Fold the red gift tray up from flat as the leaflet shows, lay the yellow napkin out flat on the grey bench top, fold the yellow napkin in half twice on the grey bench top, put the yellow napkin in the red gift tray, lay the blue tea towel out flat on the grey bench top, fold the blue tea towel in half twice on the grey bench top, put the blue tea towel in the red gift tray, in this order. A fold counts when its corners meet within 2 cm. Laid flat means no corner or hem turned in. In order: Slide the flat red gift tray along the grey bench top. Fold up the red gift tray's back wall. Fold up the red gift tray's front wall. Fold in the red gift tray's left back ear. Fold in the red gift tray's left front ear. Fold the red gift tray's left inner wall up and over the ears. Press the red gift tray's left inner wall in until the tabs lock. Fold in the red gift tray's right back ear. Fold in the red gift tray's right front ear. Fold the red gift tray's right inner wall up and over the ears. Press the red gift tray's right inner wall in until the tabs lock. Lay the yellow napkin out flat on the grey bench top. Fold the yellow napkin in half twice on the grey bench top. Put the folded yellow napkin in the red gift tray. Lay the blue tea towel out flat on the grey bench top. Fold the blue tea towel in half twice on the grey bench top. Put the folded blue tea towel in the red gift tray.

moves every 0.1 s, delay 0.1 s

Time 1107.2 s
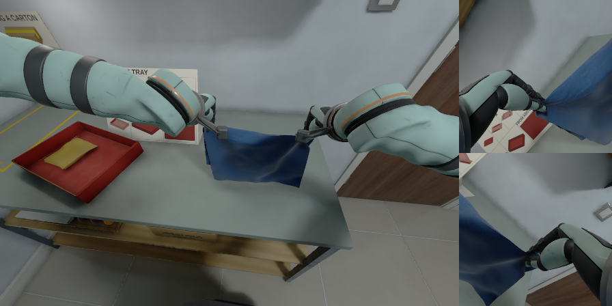C547 R548572327500597525514475596000t512531606i518541605m503538606e613554270 L490569336502596527480527406000t513467606i517456606m502460606e413511290 E508536

R499496498500500496500 L499503499498496498500
L500501499499498498500
hold
L500498498500500500500
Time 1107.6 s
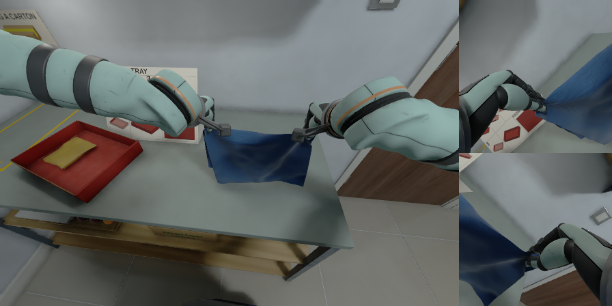C547 R548571327504597525513475596000t512531606i518541605m503538606e613552270 L490570336504597524485525404000t513467606i517456606m502460606e413510290 E508536

hold
hold
R499499499
hold
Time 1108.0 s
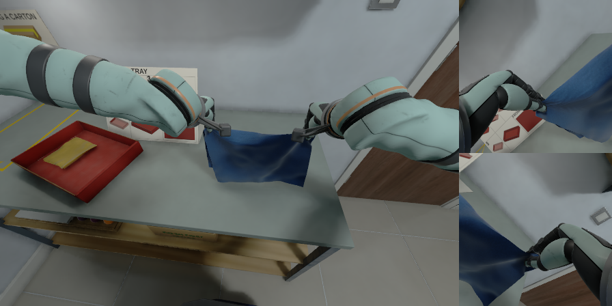C547 R548571327504597525513475596000t512531606i518541605m503538606e613552270 L490570335504597524485525404000t513467606i517456606m502460606e413510290 E508536

hold
hold
hold
hold
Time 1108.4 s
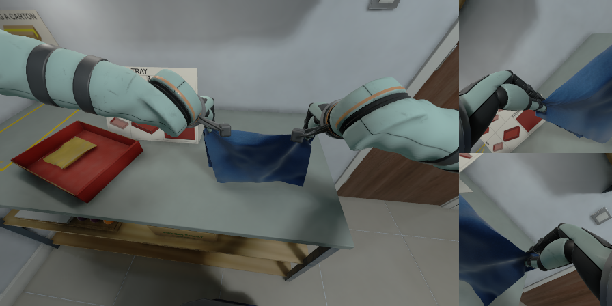C547 R547571327504597525513475596000t511531606i518541605m503538606e613552270 L490570335504597524485525404000t513467606i517456606m502460606e413510290 E508536

R499498498
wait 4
R499494500500499497500 L499499499500499498500
R499490501500499495500 L498500499499499495500
R498487501500499494500 L498500499499499493500
